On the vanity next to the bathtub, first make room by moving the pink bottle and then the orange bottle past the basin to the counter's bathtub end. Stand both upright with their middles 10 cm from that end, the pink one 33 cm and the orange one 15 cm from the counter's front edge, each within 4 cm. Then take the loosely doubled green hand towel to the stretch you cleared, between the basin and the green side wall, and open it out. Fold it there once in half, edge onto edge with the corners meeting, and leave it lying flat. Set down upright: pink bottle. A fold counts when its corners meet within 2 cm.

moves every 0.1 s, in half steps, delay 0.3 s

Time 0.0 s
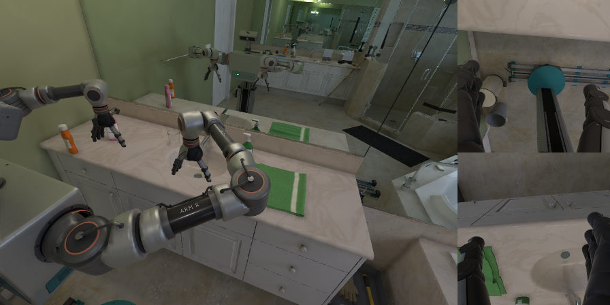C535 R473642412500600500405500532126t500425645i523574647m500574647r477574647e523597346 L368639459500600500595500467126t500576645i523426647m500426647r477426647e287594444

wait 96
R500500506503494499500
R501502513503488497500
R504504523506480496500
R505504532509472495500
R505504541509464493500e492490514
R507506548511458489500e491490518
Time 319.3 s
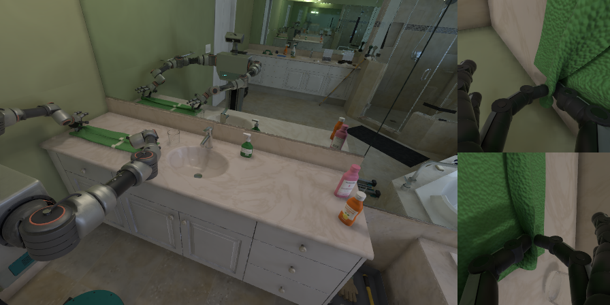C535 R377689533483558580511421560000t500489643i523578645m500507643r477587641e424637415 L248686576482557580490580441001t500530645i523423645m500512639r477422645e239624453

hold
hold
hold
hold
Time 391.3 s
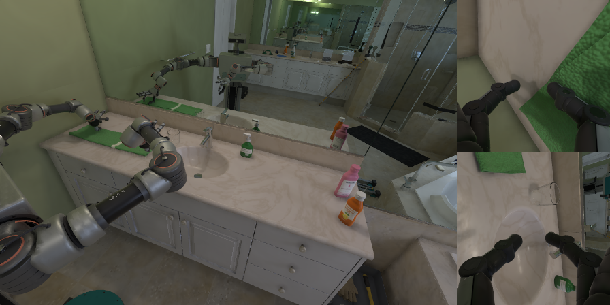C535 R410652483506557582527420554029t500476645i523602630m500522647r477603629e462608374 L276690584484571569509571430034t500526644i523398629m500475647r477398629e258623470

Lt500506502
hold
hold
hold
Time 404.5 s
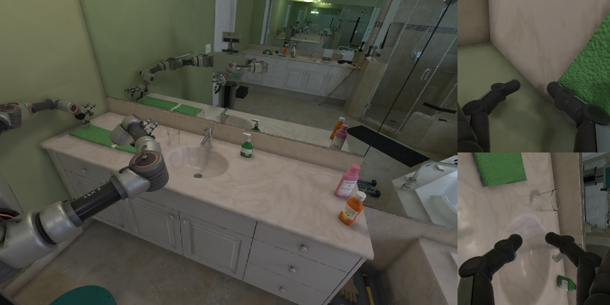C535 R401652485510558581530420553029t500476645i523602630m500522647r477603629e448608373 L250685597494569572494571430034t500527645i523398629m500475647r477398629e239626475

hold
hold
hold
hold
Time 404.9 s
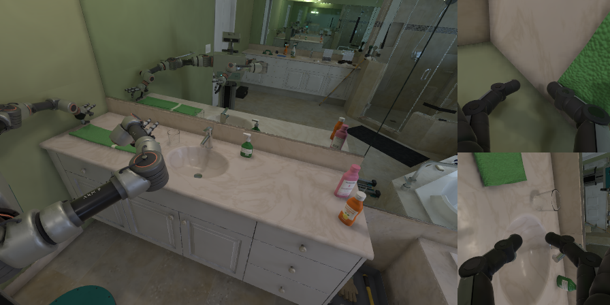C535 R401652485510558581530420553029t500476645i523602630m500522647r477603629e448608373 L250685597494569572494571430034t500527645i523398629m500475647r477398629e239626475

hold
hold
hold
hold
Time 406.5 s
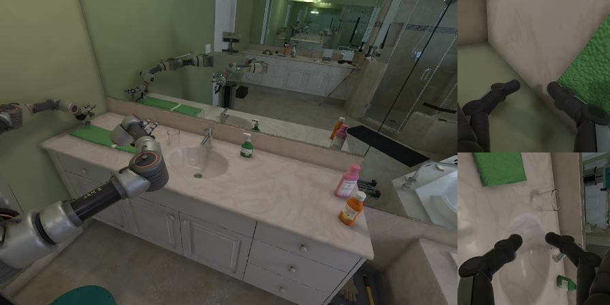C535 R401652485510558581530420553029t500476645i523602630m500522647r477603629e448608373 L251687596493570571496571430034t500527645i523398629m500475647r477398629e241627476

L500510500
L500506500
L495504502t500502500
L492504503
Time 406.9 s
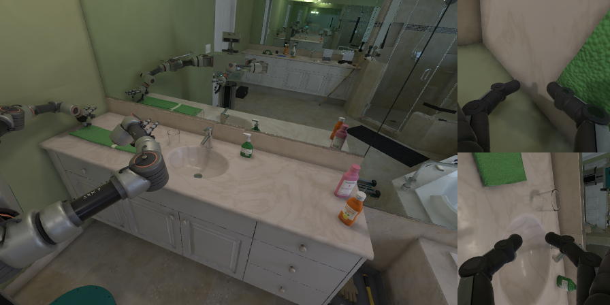C535 R401652485510558581530420553029t500476645i523602630m500522647r477603629e448608373 L251690596494570571497571429033t500526645i523398629m500475647r477398629e241629476

L492504503t500503500
L490502505e500520500
L490502503500498500500t500504501e499520497
L491504501t500504501e499504497
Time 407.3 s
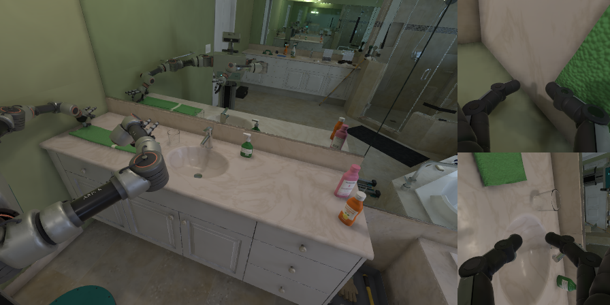C535 R401652485510557581530420553029t500476645i523602630m500522647r477603629e448608373 L250691597494570571497571429032t500524644i523398629m500475647r477398629e242629476

hold
L497502501t500505501
hold
hold
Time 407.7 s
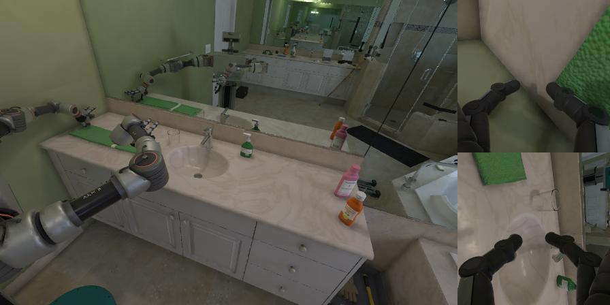C535 R401652485510557581530420553029t500476645i523602630m500522647r477603629e448608373 L249691597493571571498571429032t500525644i523398629m500475647r477398629e242632475

hold
hold
Lt500505502
hold
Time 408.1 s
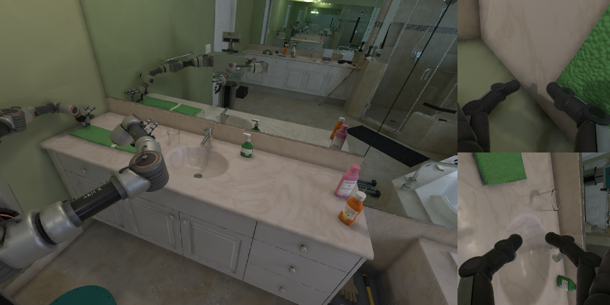C535 R401652485510557581530420553029t500476645i523602630m500522647r477603629e448608373 L249690597493571571498571429033t500526644i523398629m500475647r477398629e242631475

Lt500506502
hold
hold
hold
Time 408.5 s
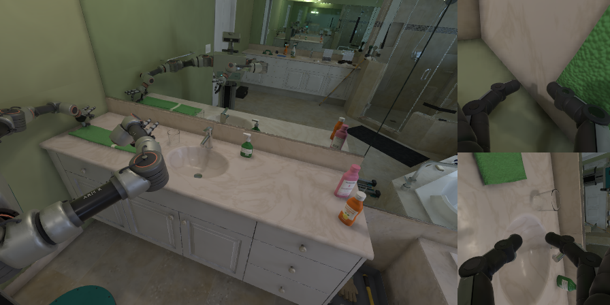C535 R401652485510557581530420553029t500476645i523602630m500522647r477603629e448608373 L249690597493570571498571429033t500526645i523398629m500475647r477398629e242631475

hold
hold
hold
hold
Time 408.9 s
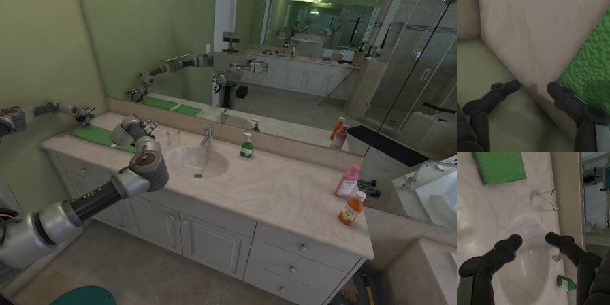C535 R401652485510557581530420553029t500476645i523602630m500522647r477603629e448608373 L249690597493570571498571429034t500526645i523398629m500475647r477398629e242631475

Lt500506501
hold
hold
hold
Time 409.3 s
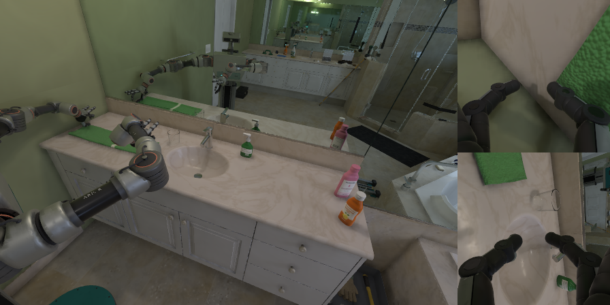C535 R401652485510557581530420553029t500476645i523602630m500522647r477603629e448608373 L249690597493570571498571429034t500526645i523398629m500475647r477398629e242631475

hold
hold
Lt500506500
hold
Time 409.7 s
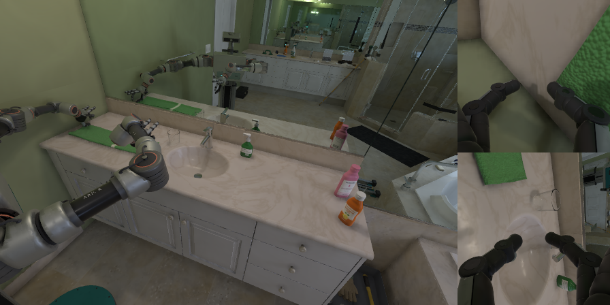C535 R401652485510557581530420553029t500476645i523602630m500522647r477603629e448608373 L249690597493570571498571429034t500526645i523398629m500475647r477398629e242631475

hold
hold
hold
hold
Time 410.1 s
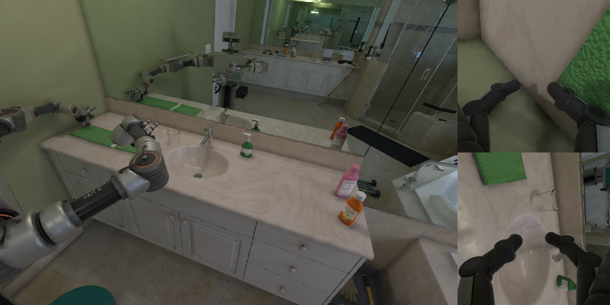C535 R401652485510557581530420553029t500476645i523602630m500522647r477603629e448608373 L249690597493570571498571429034t500527644i523398629m500475647r477398629e242631475

Lt500506502
hold
Lt500505502
hold
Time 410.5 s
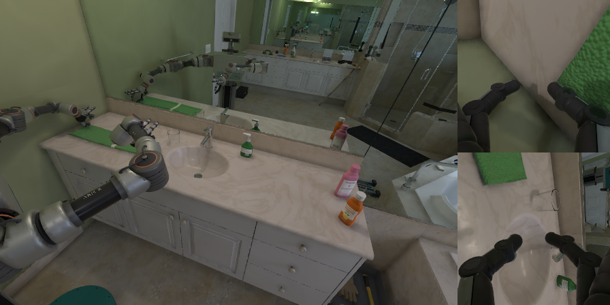C535 R401652485510557581530420553029t500476645i523602630m500522647r477603629e448608373 L249690597493570571498571429034t500527644i523398629m500475647r477398629e242631475

hold
hold
hold
hold
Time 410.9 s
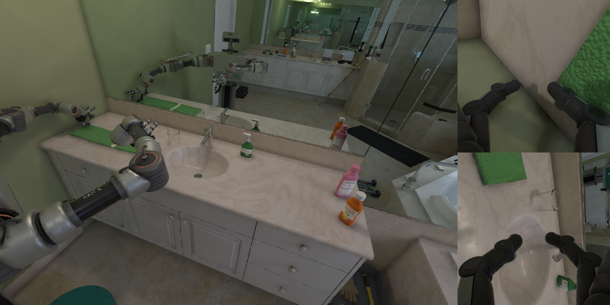C535 R401652485510557581530420553029t500476645i523602630m500522647r477603629e448608373 L249690597493570571498571429034t500527645i523398629m500475647r477398629e242631475

hold
hold
hold
hold
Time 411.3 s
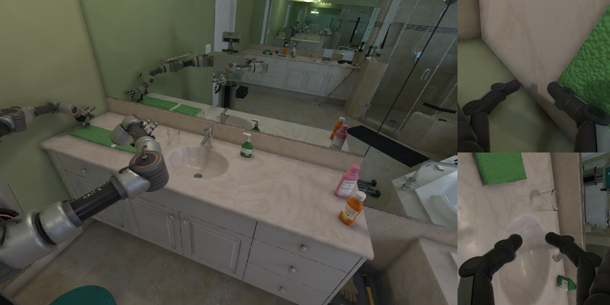C535 R401652485510557581530420553029t500476645i523602630m500522647r477603629e448608373 L249690597493570571498571429034t500527645i523398629m500475647r477398629e242631475

hold
hold
Lt500505501
hold
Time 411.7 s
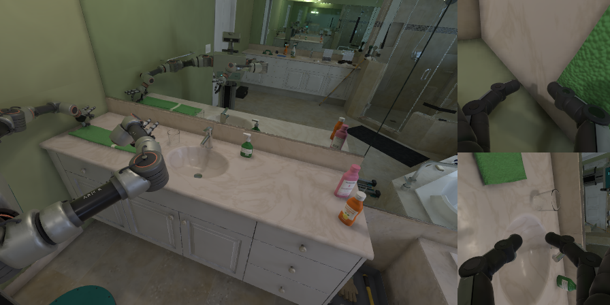C535 R401652485510557581530420553029t500476645i523602630m500522647r477603629e448608373 L249690597493570571498571429034t500527645i523398629m500475647r477398629e242631475

hold
hold
hold
hold
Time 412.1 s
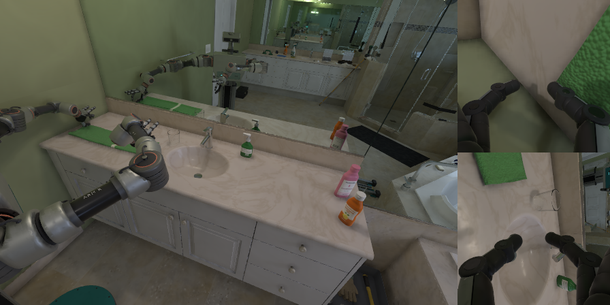C535 R401652485510557581530420553029t500476645i523602630m500522647r477603629e448608373 L249690597493570571498571429034t500527645i523398629m500475647r477398629e242631475

hold
hold
hold
hold
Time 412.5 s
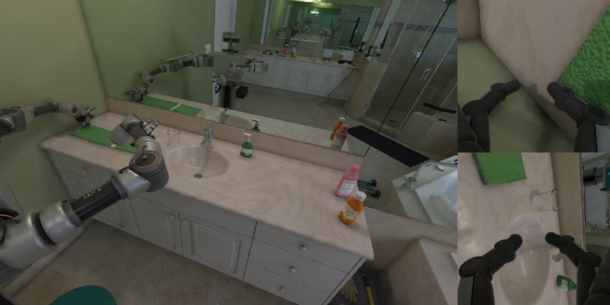C535 R401652485510557581530420553029t500476645i523602630m500522647r477603629e448608373 L249690597493570571498571429034t500527645i523398629m500475647r477398629e242631475

hold
hold
hold
hold
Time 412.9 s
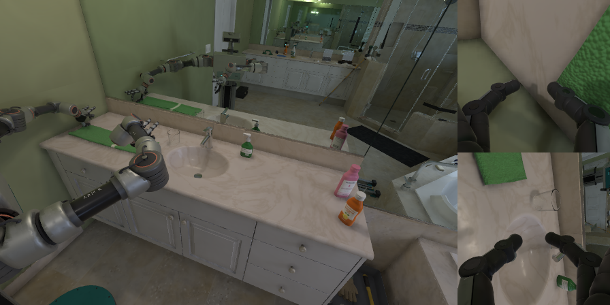C535 R401652485510557581530420553029t500476645i523602630m500522647r477603629e448608373 L249690597493570571498571429034t500527645i523398629m500475647r477398629e242631475

hold
hold
Lt500505500
hold
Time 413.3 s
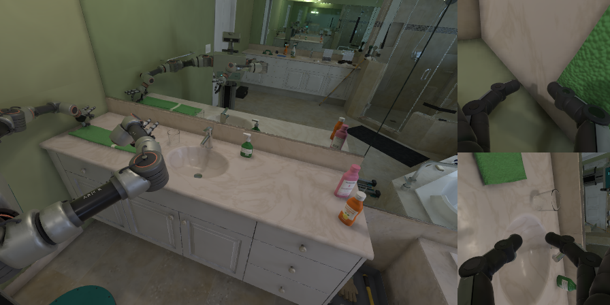C535 R401652485510557581530420553029t500476645i523602630m500522647r477603629e448608373 L249690597493570571498571429034t500527645i523398629m500475647r477398629e242631475

hold
Lt500505501
hold
hold
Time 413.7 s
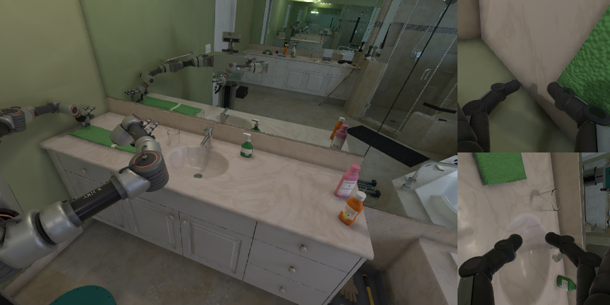C535 R401652485510557581530420553029t500476645i523602630m500522647r477603629e448608373 L249690597493570571498571429034t500527644i523398629m500475647r477398629e242631475

hold
hold
hold
hold
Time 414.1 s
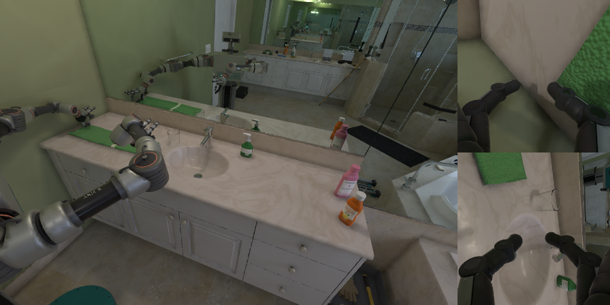C535 R401652485510557581530420553029t500476645i523602630m500522647r477603629e448608373 L249690597493570571498571429034t500527644i523398629m500475647r477398629e242631475

Lt500504502
hold
hold
hold
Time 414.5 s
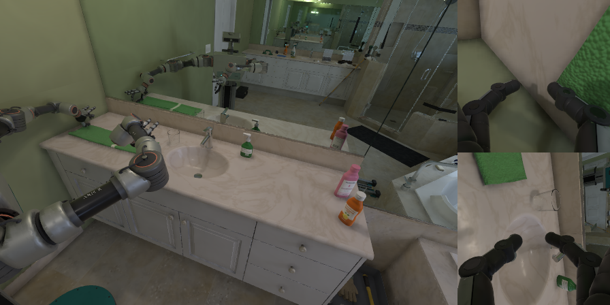C535 R401652485510557581530420553029t500476645i523602630m500522647r477603629e448608373 L249690597493570571498571429034t500527644i523398629m500475647r477398629e242631475

hold
hold
hold
hold
